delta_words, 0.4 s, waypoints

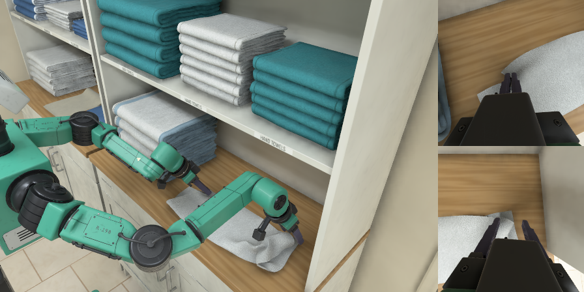R 211 743 678, 39 88 28, 59 0 -80, 50. L -39 770 895, 53 82 23, 45 -4 -89, 3. Camera 810, 0 55 84, 100 0 0

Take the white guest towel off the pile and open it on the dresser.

R right 2 down 34 away 4 tipaway 0 L left 1 near 1 tipaway 0 open 2
